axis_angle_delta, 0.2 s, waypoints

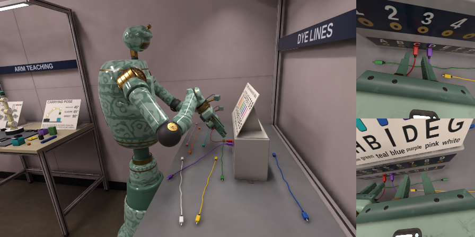R 445 -242 208, 60 -15 -78, -25 -97 -1, 30. L 512 -66 99, 56 -26 -79, -43 -90 -1, 30. Base. Camera 182 -1105 528, 6 96 -28, 99 -8 -8

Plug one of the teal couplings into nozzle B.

right position: 0.1 0.1 0.0
left position: -1.3 1.0 -0.3; rotation: 0.00 0.00 -1.00 9.5
base: 0.0 -0.1 0.0
